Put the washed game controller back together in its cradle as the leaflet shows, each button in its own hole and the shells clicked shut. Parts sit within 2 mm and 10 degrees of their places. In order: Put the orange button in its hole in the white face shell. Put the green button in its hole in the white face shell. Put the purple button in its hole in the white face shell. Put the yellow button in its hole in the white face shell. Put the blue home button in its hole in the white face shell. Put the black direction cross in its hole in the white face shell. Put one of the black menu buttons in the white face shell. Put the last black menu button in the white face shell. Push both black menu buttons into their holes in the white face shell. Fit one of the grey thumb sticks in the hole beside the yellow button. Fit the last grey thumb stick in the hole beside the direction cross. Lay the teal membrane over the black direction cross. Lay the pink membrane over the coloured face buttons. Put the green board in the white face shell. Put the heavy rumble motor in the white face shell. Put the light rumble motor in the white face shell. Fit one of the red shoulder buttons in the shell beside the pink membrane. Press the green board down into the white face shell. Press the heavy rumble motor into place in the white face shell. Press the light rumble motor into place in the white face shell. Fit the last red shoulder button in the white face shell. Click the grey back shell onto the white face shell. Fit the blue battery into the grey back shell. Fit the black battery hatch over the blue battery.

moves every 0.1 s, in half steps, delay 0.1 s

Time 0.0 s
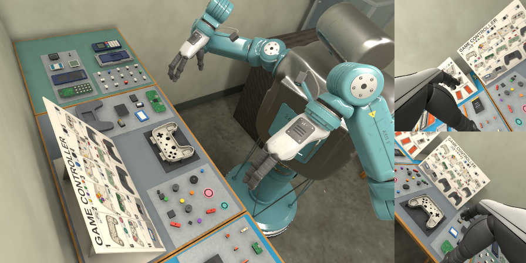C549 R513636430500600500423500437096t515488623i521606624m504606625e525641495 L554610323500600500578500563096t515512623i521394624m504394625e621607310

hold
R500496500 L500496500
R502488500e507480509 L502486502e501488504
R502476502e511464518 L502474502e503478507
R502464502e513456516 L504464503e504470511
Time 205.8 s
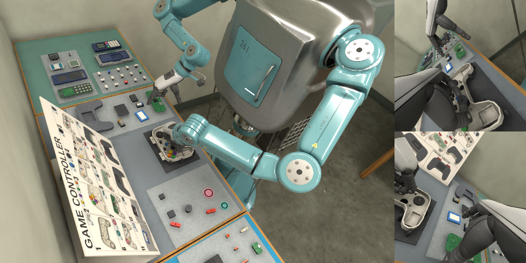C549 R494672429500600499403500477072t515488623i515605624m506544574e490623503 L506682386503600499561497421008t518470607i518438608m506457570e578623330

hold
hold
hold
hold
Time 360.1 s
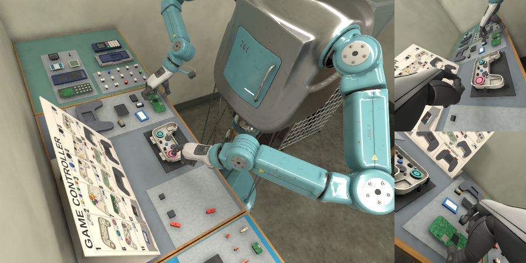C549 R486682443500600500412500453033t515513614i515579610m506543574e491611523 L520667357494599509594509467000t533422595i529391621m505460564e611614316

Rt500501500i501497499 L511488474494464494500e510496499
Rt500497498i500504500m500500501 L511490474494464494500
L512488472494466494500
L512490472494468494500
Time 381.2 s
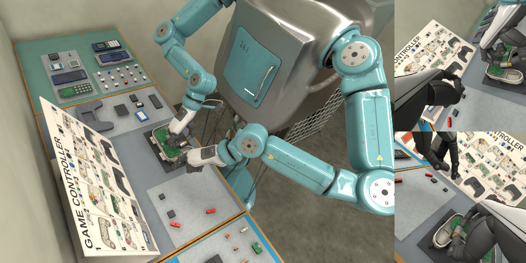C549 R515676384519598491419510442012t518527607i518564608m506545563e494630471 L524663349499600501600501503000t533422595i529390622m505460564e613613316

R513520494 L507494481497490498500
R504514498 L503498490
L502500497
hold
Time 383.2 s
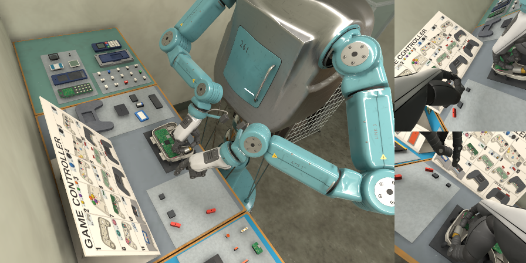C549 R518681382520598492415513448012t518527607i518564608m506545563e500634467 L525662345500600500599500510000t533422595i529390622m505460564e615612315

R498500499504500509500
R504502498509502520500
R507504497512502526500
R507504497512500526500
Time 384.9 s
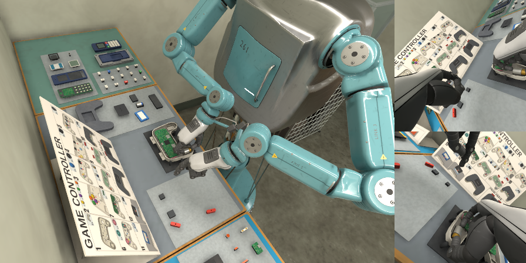C549 R518682382501600501414501449015t518525607i518566608m506545563e503634459 L525662345500600500599500510000t533422595i529390622m505460564e615612315

Rt499501499m500500506
Rm500500506
Ri499500499m500500506
R497494505m500499505
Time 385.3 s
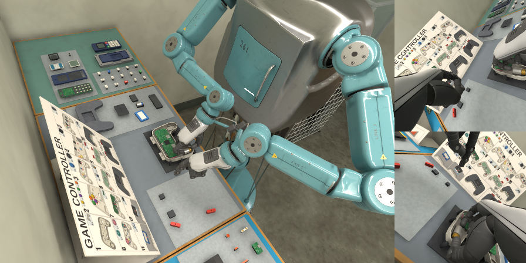C549 R518683382501600501414501449016t517525607i518568608m506544568e503634459 L525662345500600500599500510000t533422595i529390622m505460564e615612315

R491482511
R476478528m500500502e474488524
R455482550500502500500e460486550
R438490570e454486575 L500500500
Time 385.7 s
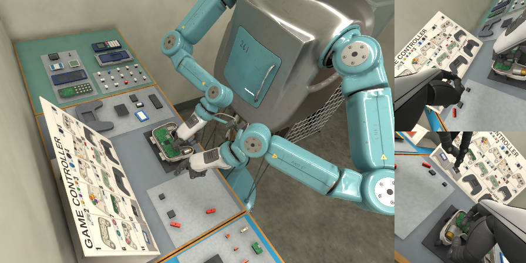C549 R516680385501600501414501449015t517525606i517568607m506543573e501632462 L525662345500600500599500510000t533422595i529390622m505460564e615612315

R432496580500502500500e455482590
R431498582e459476594
R432500580e468470595
R429500581500502500500e474464597
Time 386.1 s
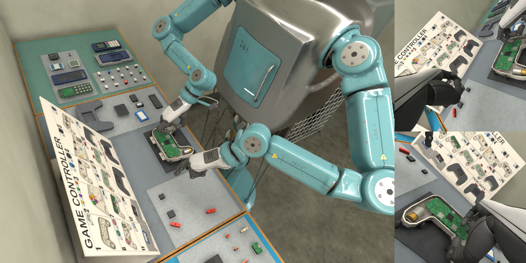C549 R502678401500600500413501450016t517525606i517568607m506544574e491628480 L525662345500600500599500510000t533422595i529390622m505460564e615612315

R428498583e478458597
R429498581e485456594
R432500580500502500500e492454589
R434500577e498450583
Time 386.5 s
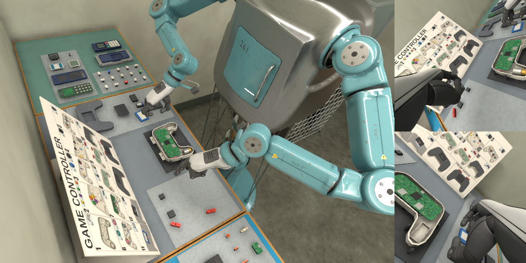C549 R487678419500600500413501451016t517525606i517568607m506544574e486620501 L525662345500600500599500510000t533422595i529390622m505460564e615612315

R436500574499502502500e504450575
R443502566
R453508554
R465512537
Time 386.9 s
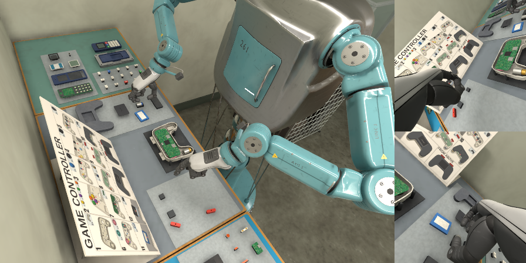C549 R473678435500600500412500452016t517525606i517568607m506544574e487609518 L525662345500600500599500510000t533422595i529390622m505460564e615612315

R480516521
R492512509
R498506503
hold
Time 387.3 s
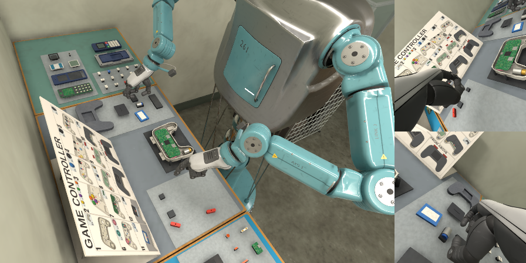C549 R468681440500600500412500452016t517525606i517568607m506544574e488607522 L525662345500600500599500510000t533422595i529390622m505460564e615612315

hold
R507514488t500499500i500501500
R512526480500498500500
R510528483
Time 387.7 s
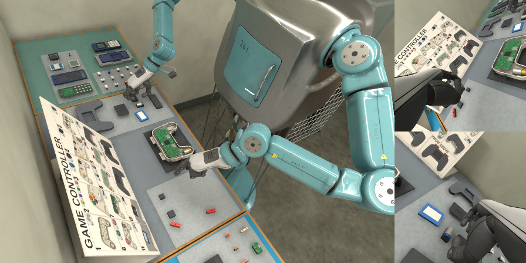C549 R469683439500600500412500452016t517525606i517569607m506544574e488608521 L525662345500600500599500510000t533422595i529390622m505460564e615612315

R505524491
R502518497
R500512500
hold
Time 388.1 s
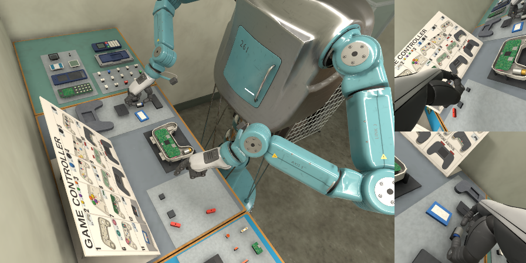C549 R470687437500600500413500451017t517524606i517569607m506544574e488612518 L525662345500600500599500510000t533422595i529390622m505460564e615612315

hold
hold
Rt500505500i500495500
hold
Ri501495500
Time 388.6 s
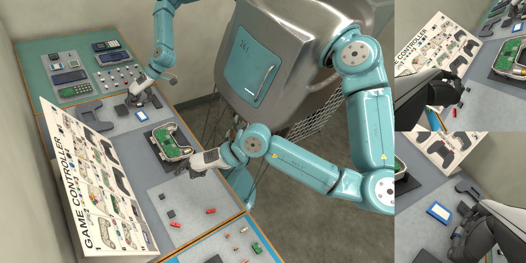C549 R470688437500600500413500451014t517527606i517567608m506544574e489612518 L525662345500600500599500510000t533422595i529390622m505460564e615612315

Ri501495500
Ri501495500
Rt500498499i500499499
Rt500501498i500498498m500500498
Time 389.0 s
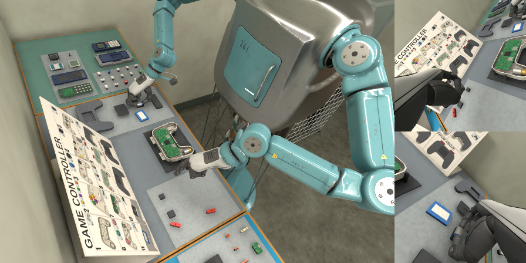C549 R470688437500600500413500451010t517528607i518562608m506544574e489612518 L525662345500600500599500510000t533422595i529390622m505460564e615612315

R500502500t501503498m500500497
Rt501504499i500497499m500500497
Rm500500497
R500496500i501495499m500500497
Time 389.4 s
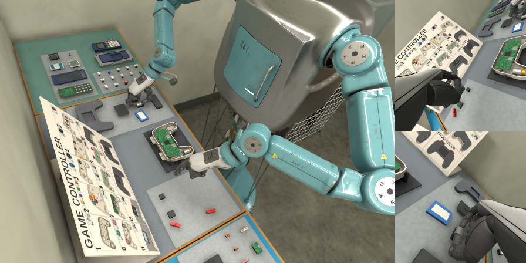C549 R470688437500600500413500451009t517530605i518563608m506544571e489612518 L525662345500600500599500510000t533422595i529390622m505460564e615612315

R498488499i501495498m500500497
R498478499m500500497
R501466498
R501464498m500500497
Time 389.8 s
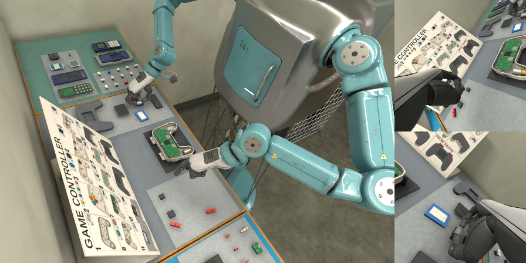C549 R470684437500600500413500451009t518530606i518563608m506544567e488611519 L525662345500600500599500510000t533422595i529390622m505460564e615612315

R500472500
R499484502e493488500
R500492500m500501498
hold
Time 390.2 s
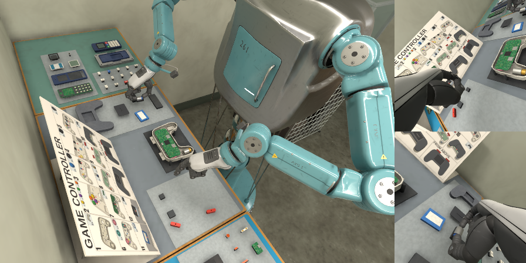C549 R470679437500600500413500451009t518530606i518563608m506544564e487608520 L525662345500600500599500510000t533422595i529390622m505460564e615612315

hold
R510492492
R522484479503500499500
R543484456510498499500
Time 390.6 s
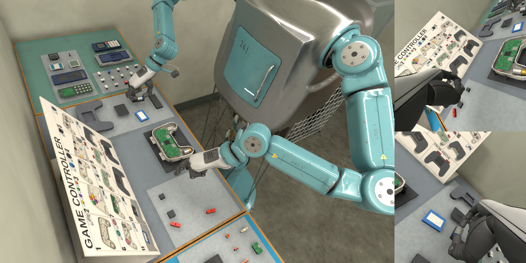C549 R471678436500600500413500451009t518530606i518563608m506545563e487608519 L525662345500600500599500510000t533422595i529390622m505460564e615612315

R564490438514498499500
R576496429517498499500e490548398
R580498427517496499500e497546386
R576502425517496499500e506542382
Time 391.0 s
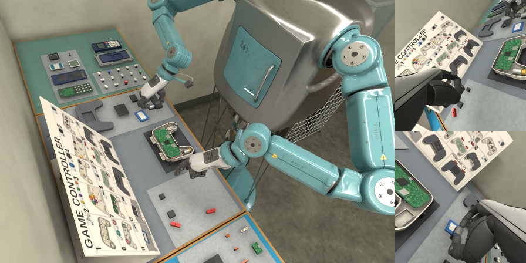C549 R485676423501599510414506450009t518530606i518563608m506545563e484616504 L525662345500600500599500510000t533422595i529390622m505460564e615612315

R572506429517498499500e516538386
R560508440513498498500e521528408
R548512456507498500500e522522434
R529516476
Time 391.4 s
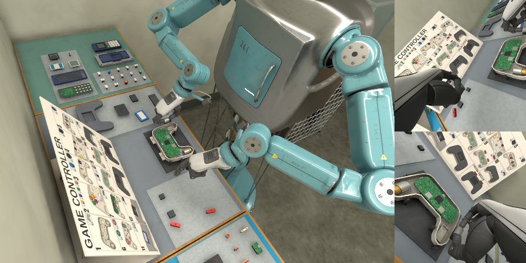C549 R500677409501598521415512449009t518530606i518563608m506545563e487624480 L525662345500600500599500510000t533422595i529390622m505460564e615612315

R513518489
hold
R501504498
hold
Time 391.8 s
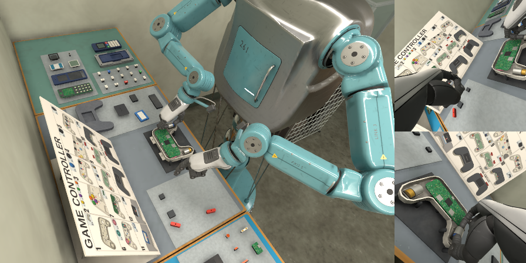C549 R502680407501598521415512449009t518530606i518563608m506545563e490627475 L525662345500600500599500510000t533422595i529390622m505460564e615612315

R500500500
hold
R501502503501496498500
R501506505501492498500
R501506505
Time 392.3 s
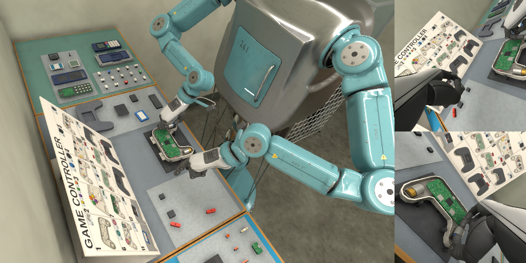C549 R503681407501598522416513447009t518530606i518563608m506545563e490627476 L525662345500600500599500510000t533422595i529390622m505460564e615612315

R502506501t499502498
R499504497
hold
R499500497
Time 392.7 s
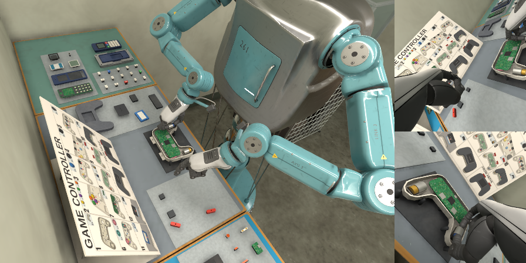C549 R503682408501598522417513446009t518530606i518563608m506545563e490627477 L525662345500600500599500510000t533422595i529390622m505460564e615612315

R500500496
R501500498490500501500
R501502503478500501500
R500504507473500502500
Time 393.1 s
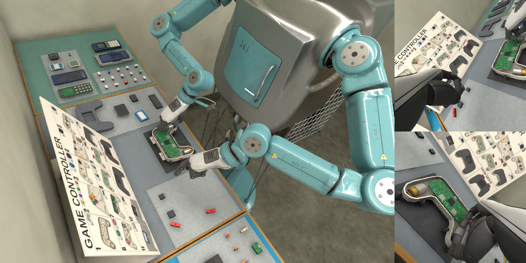C549 R503682407501599517417510446009t518530606i518563608m506545563e490627477 L525662345500600500599500510000t533422595i529390622m505460564e615612315

R500504507473500502500
R501502505481500500500
R501500503493500500500
hold
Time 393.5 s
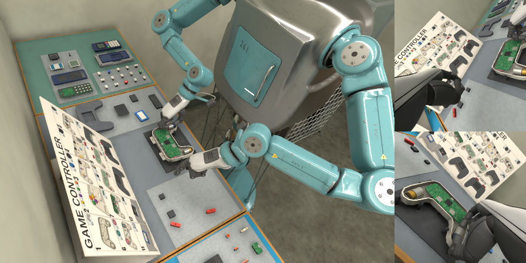C549 R503682408500600501417500445009t518530606i518563608m506545563e490628487 L525662345500600500599500510000t533422595i529390622m505460564e615612315

hold
R500502500
R500504500
hold
hold
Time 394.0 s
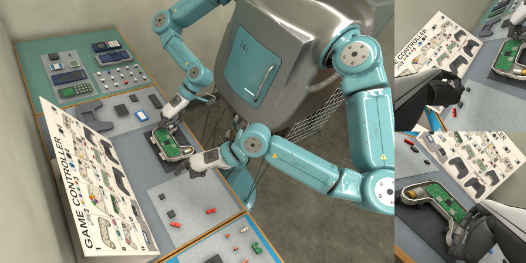C549 R503683408499600501417500445009t518530606i518563608m506545563e491628487 L525662345500600500599500510000t533422595i529390622m505460564e615612315

hold
Lt500502502i499500500
Lt499515515i496501500m500500502
Lt493547531i491502502m501499505
Lt488574528i491503502m501499506
Lt486570513i492504502m501498507
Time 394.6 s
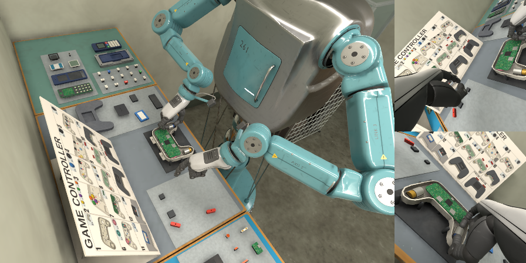C549 R503683408499600501417500445009t518530606i518563608m506545563e491628487 L525662345500600500599500510000t531438611i524391622m506459566e615612315

Lt488547499i494503501
Lt493523495i497502500m500498504
hold
hold
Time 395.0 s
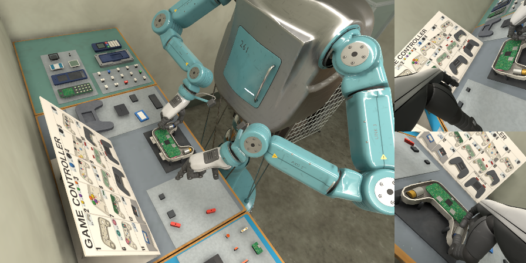C549 R503683408499600501417500445009t518530606i518563608m506545563e491628487 L525662345500600500599500510067t516508624i515395624m506457573e615612315

Rt499502499 L508510491500498500500t500496501i500501500
Rt499501499i500498499 L516520482500496500500t500490501i500506500
R500500500t500499500i500501500 L527534467500490500500t500485501i500510500
R499498502 L537546455501486498500t500487500i500509499
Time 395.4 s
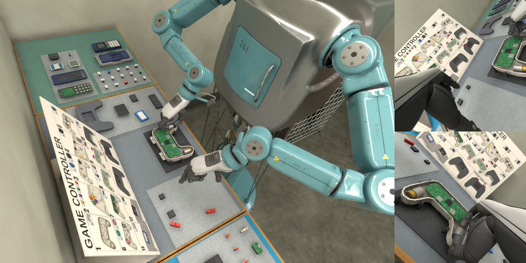C549 R503683408499600501417500445009t517530606i518563608m506545563e491628487 L527664343500600500599500512063t515507624i515402626m506456574e617611315

R497486505500502500500t500498500i500502500 L540550450502484501500t500488500i500509499
R494472510500506500500t500498500i500502500e490488505 L539548451502484501500t500487500i500512500
R487466529500516500500t500499500m500499503e490486517 L534540460500488500500t500487500i500513500
R481468550500526500500m500500506e495490532 L527534467498490499500t500499500i500502500
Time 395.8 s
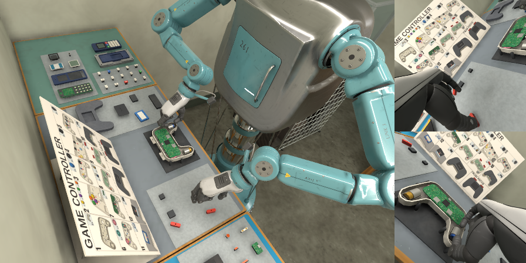C549 R502680409499600501415500447012t517528606i518565608m506545563e490627487 L535675333500600501597500523039t515490624i516415625m506456574e626609316

R479476562500532500500m500500506e498494541 L520524479t500497500i500503500m500500498
R478482564500532500500m500500506 L513514487500498500500t500501500i500502500m499500500
R477486556500528500500m500499505 L506506494t500497500i500505500m500500501
R481490547500524500500m500499504 Lt500496500i500505500m500500501
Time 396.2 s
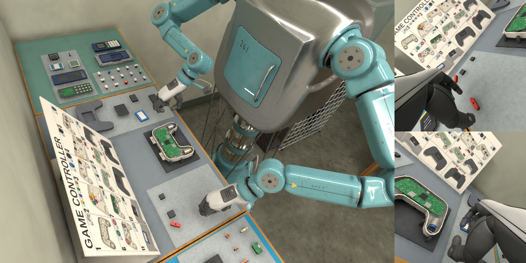C549 R498674421500600500406500466013t518528606i518566608m506544570e489625496 L540680328500600500596500527030t515485624i516422625m506456573e629607316

R486494534500514500500 L500500500t500495500
R491498523500506500500 Lt500498500
R495500511 Lt500497499i500504499m500500497
Lt500499500i500501500m500500499
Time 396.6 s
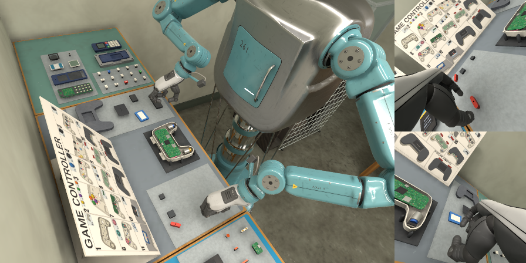C549 R494672429500600500403500477012t518528606i518566608m506543574e490623502 L540680328500600500596500527024t515481624i516427625m506457574e630607316

Lt500497500i500503500m500500499
Lt500500501i500498500m500500502
L499502502
L495508511500498500500i499498500
L495516520
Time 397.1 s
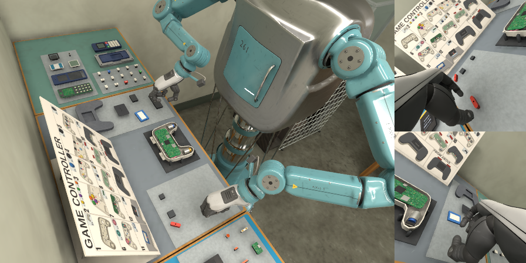C549 R494672429500600500403500477012t518528606i518566608m506543574e490623503 L540680328500600500596500527022t515479625i516428625m506457574e630607316

L494518517
L497518510t500500499
L499514502
L500508500
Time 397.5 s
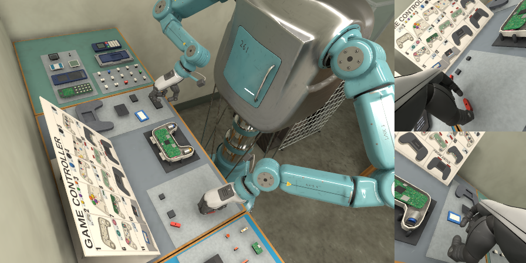C549 R494672429500600500403500477012t518528606i518566608m506543574e490623503 L539684331500600500596500528023t515479625i515427625m506457574e628611318

L500504500
hold
hold
hold
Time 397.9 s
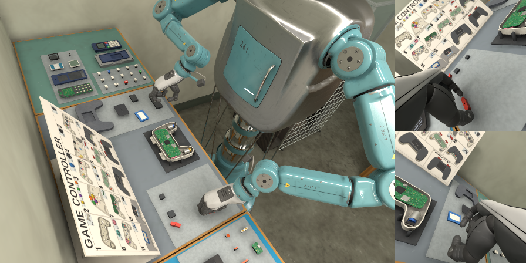C549 R494672429500600500403500477012t518528606i518566608m506543574e490623503 L539685331500600500596500528023t515480624i515427625m506457574e628612318

Lt500496500i500504500
hold
Li500504500
Lt500497500i500504500
Lt500497500i500504500
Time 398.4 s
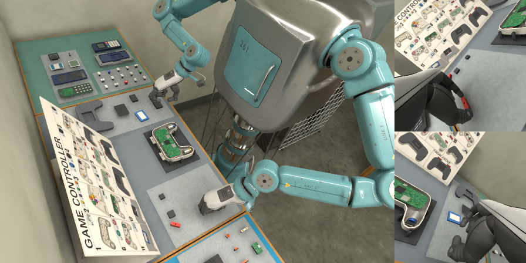C549 R494672429500600500403500477012t518528606i518566608m506543574e490623503 L539685331500600500596500528017t516476624i515430625m506457574e628612318

Li500504500
Lt499500500i500501500
Lt500496499i501505499m500500498
Lm500500497
Lt500495499i500505499m500500497
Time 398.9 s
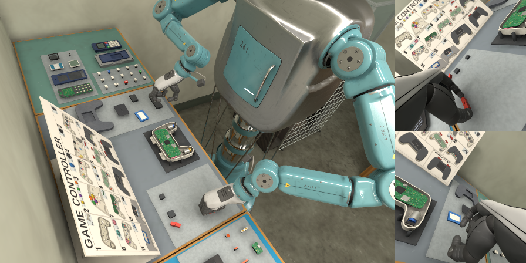C549 R494672429500600500403500477012t518528606i518566608m506543574e490623503 L539685331500600500596500528015t515475624i515432625m506457574e628612318

L500496500i500505499m500500497
L501490503m500500497
L501478503m500500497
L499466502
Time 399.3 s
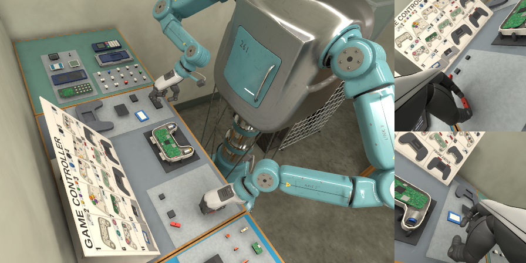C549 R494672429500600500403500477012t518528606i518566608m506543574e490623503 L539684331500600500596500528015t515474624i515433625m506456570e628612318

L498464499t501495499m500500497
L500474500
L500484500
hold
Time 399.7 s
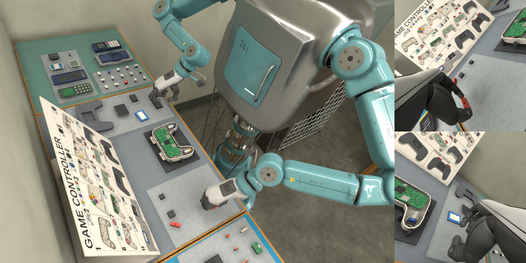C549 R494672429500600500403500477012t518528606i518566608m506543574e490623503 L538677332500600500596500528014t515474624i515433625m506456567e629608316

hold
hold
R502500482t500505500i500495500
R505504461500496500500
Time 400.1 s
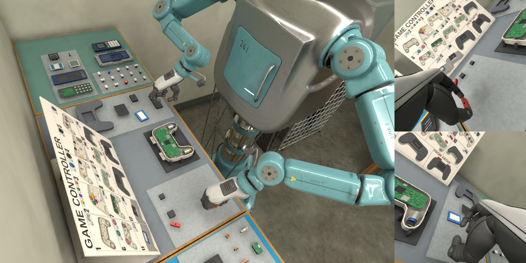C549 R494672429500600500403500477012t518528606i518566608m506543574e490623503 L539677331500600500596500528014t516474624i515433625m506456566e629608316

R509508435500488500500i500495500e496512441
R511510417500480500500t500502500i501495500e494510429
R512512404500476500500e500510420
R515514399500476500500t500502500e505508419
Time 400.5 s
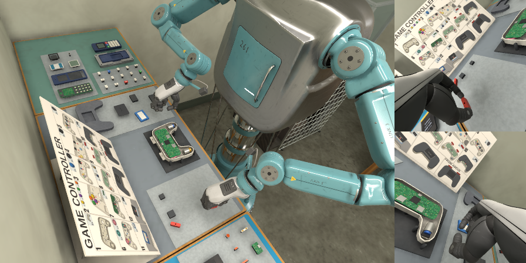C549 R496674416500600500405500469004t518532606i518560608m506543574e489626491 L539677331500600500596500528014t516474624i515433625m506456566e629608316

R517512403500476500500t500503500i500499500e506502424
R514512412500478500500t500501500e507500434
R509516431498482499500t500501498i500497498e510502450
R507522450497488501500t500501500i499500500e509504466
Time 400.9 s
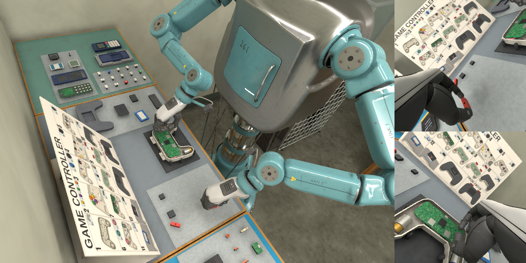C549 R499677396500600501412501453000t517535607i519558608m506543574e490627474 L539677331500600500596500528014t516474624i515433625m506456566e629608316

R507522474t500501499i500498499
R503520490t500501501i500501501
R501516498
R500512500
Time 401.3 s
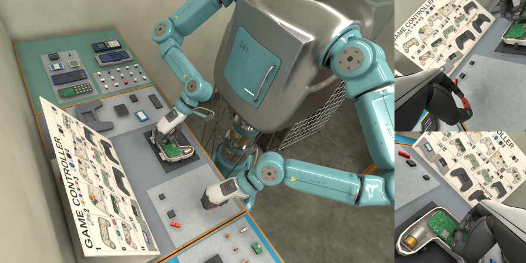C549 R500681389500600500414500449000t518536606i519556607m506543574e492628469 L539677331500600500596500528014t516474624i515433625m506456566e629608316

R500508500
R500508500
R500508500
R502510501i499501501
